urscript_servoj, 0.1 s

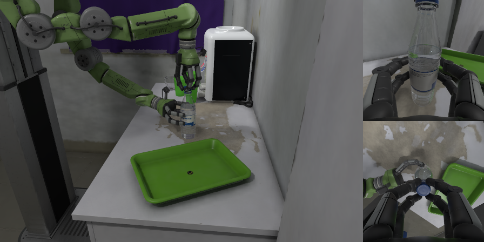R joints -24 24 59 15 139 121 -154, 584 22 220, 0 0 -100, 72 -69 0, 7, tips 19 -11 146, 18 12 146, -18 11 146, -18 -11 146. L joints -8 -13 26 50 138 -37 -36, 583 25 95, 84 -53 -9, -53 -85 0, 52, tips 18 35 146, 18 -33 146, -18 -34 146, -18 34 146. Torso joints 770. Camera 670 -963 551, -10 89 -43, 99 11 -1
servoj([-0.4133, 0.4134, 1.0364, 0.2586, 2.4184, 2.1050, -2.6872]) # right
rq_move(240) # right
set_thumb([0.019, -0.011, 0.146]) # right
set_index([0.018, 0.012, 0.146]) # right
set_middle([-0.018, 0.011, 0.146]) # right
set_ring([-0.018, -0.011, 0.146]) # right
servoj([-0.1375, -0.2304, 0.4595, 0.8787, 2.4128, -0.6406, -0.6293]) # left
rq_move(149) # left
set_thumb([0.018, 0.035, 0.146]) # left
set_index([0.018, -0.033, 0.146]) # left
set_middle([-0.018, -0.034, 0.146]) # left
set_ring([-0.018, 0.034, 0.146]) # left
set_torso([0.770])

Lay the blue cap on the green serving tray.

servoj([-0.4144, 0.4134, 1.0520, 0.2408, 2.4196, 2.1038, -2.7764]) # right
rq_move(255) # right
set_thumb([0.018, -0.010, 0.146]) # right
set_index([0.018, 0.010, 0.146]) # right
set_middle([-0.018, 0.009, 0.145]) # right
set_ring([-0.018, -0.009, 0.145]) # right
servoj([-0.1374, -0.2297, 0.4579, 0.8789, 2.4151, -0.6418, -0.6327]) # left
rq_move(178) # left
set_thumb([0.018, 0.013, 0.140]) # left
set_index([0.018, -0.002, 0.137]) # left
set_middle([-0.018, -0.003, 0.137]) # left
set_ring([-0.018, 0.002, 0.136]) # left
